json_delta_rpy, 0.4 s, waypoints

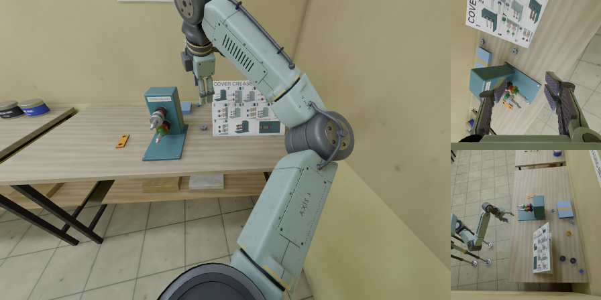R 767 -42 331, 50 2 -87, -83 -26 -49, 71. Base. Head -12 40. Camera 239 -17 505, 75 -15 -64, -20 -98 0

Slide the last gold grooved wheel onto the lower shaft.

{"arm": {"position": {"x": 0.2, "y": -0.3, "z": -0.4}, "rotation": {"roll": 0.0, "pitch": -0.1, "yaw": -0.1}}, "base": {"forward": 6.9, "left": -1.4, "turn_left": -0.1}}
